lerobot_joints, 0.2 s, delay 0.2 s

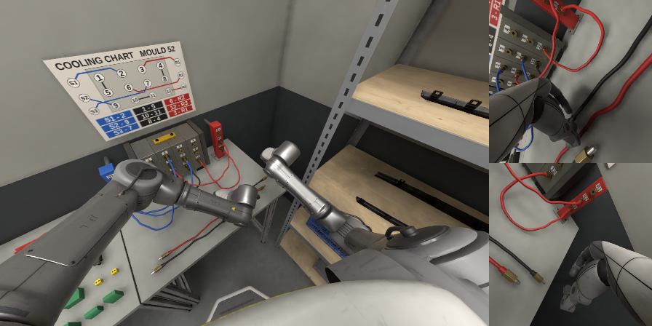R joints 13 28 -18 112 10 -78 3, 616 -329 106, 11 -33 -94, 94 34 -1, 10, tips 17 32 122, 18 69 123, 7 47 80, -11 44 71. L joints 75 4 -112 89 52 -97 125, 521 -35 10, -10 40 -91, -95 -31 -3, 8, tips 17 -33 123, 18 -69 124, 7 -47 80, -11 -43 72. Torso joints 876. Base. Camera 132 -28 715, 65 -22 -73, -32 -95 0
{"right_j1.pos": 13.5, "right_j2.pos": 28.4, "right_j3.pos": -18.1, "right_j4.pos": 112.0, "right_j5.pos": 9.9, "right_j6.pos": -78.2, "right_j7.pos": 2.6, "right_grip.pos": 9, "right_thumb_x.pos": 16.6, "right_thumb_y.pos": 32.2, "right_thumb_z.pos": 122.3, "right_index_x.pos": 18.0, "right_index_y.pos": 69.3, "right_index_z.pos": 123.5, "right_middle_x.pos": 7.2, "right_middle_y.pos": 47.0, "right_middle_z.pos": 80.2, "right_ring_x.pos": -10.6, "right_ring_y.pos": 43.6, "right_ring_z.pos": 71.2, "left_j1.pos": 74.7, "left_j2.pos": 4.0, "left_j3.pos": -112.3, "left_j4.pos": 89.1, "left_j5.pos": 51.6, "left_j6.pos": -97.4, "left_j7.pos": 125.1, "left_grip.pos": 8, "left_thumb_x.pos": 16.7, "left_thumb_y.pos": -32.9, "left_thumb_z.pos": 122.5, "left_index_x.pos": 18.5, "left_index_y.pos": -68.5, "left_index_z.pos": 123.8, "left_middle_x.pos": 6.8, "left_middle_y.pos": -46.6, "left_middle_z.pos": 80.3, "left_ring_x.pos": -10.5, "left_ring_y.pos": -43.4, "left_ring_z.pos": 71.7, "t1.pos": 876.3, "forward.pos": 0.0, "left.pos": 0.0, "turn_left.pos": 0.0}

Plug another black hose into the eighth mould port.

{"right_j1.pos": 13.5, "right_j2.pos": 28.4, "right_j3.pos": -18.1, "right_j4.pos": 111.9, "right_j5.pos": 9.9, "right_j6.pos": -78.2, "right_j7.pos": 2.6, "right_grip.pos": 9, "right_thumb_x.pos": 16.7, "right_thumb_y.pos": 31.7, "right_thumb_z.pos": 122.2, "right_index_x.pos": 17.8, "right_index_y.pos": 69.4, "right_index_z.pos": 123.1, "right_middle_x.pos": 7.1, "right_middle_y.pos": 47.1, "right_middle_z.pos": 80.4, "right_ring_x.pos": -10.7, "right_ring_y.pos": 43.4, "right_ring_z.pos": 71.9, "left_j1.pos": 74.2, "left_j2.pos": 3.7, "left_j3.pos": -112.6, "left_j4.pos": 88.3, "left_j5.pos": 51.2, "left_j6.pos": -97.0, "left_j7.pos": 125.0, "left_grip.pos": 8, "left_thumb_x.pos": 17.0, "left_thumb_y.pos": -32.9, "left_thumb_z.pos": 122.6, "left_index_x.pos": 18.4, "left_index_y.pos": -68.5, "left_index_z.pos": 123.8, "left_middle_x.pos": 6.0, "left_middle_y.pos": -46.8, "left_middle_z.pos": 80.1, "left_ring_x.pos": -10.5, "left_ring_y.pos": -44.1, "left_ring_z.pos": 71.2, "t1.pos": 876.3, "forward.pos": -0.1, "left.pos": 0.1, "turn_left.pos": 0.0}
